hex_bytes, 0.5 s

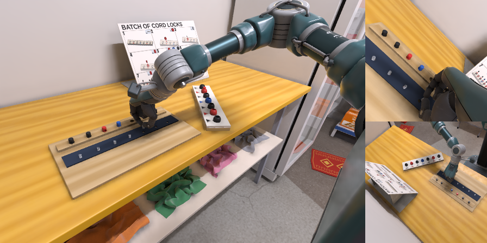R -105 338 500, 0 100 0, -77 0 64, 0, tips 17 36 107, 19 52 108, 7 43 70, -9 41 62, -21 39 56. Base. Camera 367, 2 53 84, 100 -4 0

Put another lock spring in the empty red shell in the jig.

6DA77F642802809A1EFFF800800800800800800800800800800800800800800800800800800
